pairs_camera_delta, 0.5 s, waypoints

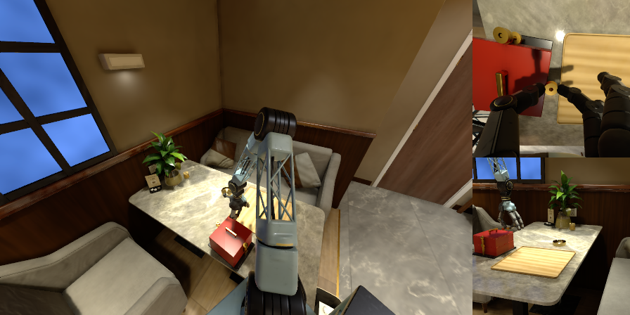R 6 382 1059, 0 83 56, 52 -48 71, 21, tips 0 -24 175, 30 95 176, 0 21 177, -30 101 174. Base. Camera 1090, 0 -84 -55

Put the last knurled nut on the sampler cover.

position x=+41 y=+58 z=-126 rotation rx=-0.8 ry=-28.4 rz=-18.9 grip=-14 thumb thumb_x=+0 thumb_y=+8 thumb_z=-3 index index_x=+0 index_y=+0 index_z=+0 middle middle_x=+0 middle_y=-11 middle_z=-4 ring ring_x=+0 ring_y=-2 ring_z=+1 | base forward=+0 left=+0 turn_left=+0.0
